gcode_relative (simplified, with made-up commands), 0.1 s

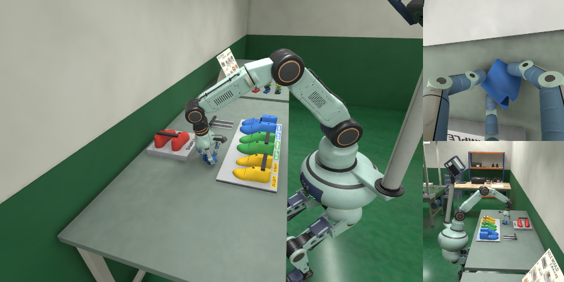R 465 -175 21, -27 -8 -96, 91 29 -28, 42, tips 0 -20 144, 30 13 147, -31 13 147. Base. Camera 695 571 598, -25 -81 -54, -95 30 -1

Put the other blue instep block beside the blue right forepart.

G91 G1 X-0.4 Y-1.0 Z8.0 A-0.2 B0.1 C-0.3 S26.6
